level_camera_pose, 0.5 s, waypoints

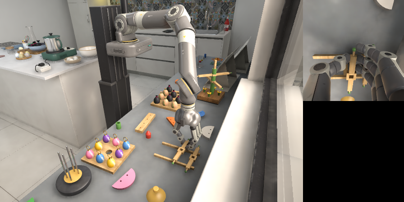R 146 601 701, 3 100 -6, 87 -5 -49, 11, tips 0 -19 176, 30 13 178, 0 16 179, -30 14 178. Base. Camera 1451, -2 48 88, 100 3 0
R536650425503600494587495451011t500500500i500500500m500500500r500500500 B500500500

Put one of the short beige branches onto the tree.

R539626437503600495589495455000t500509497i500496498m500494498r500495498
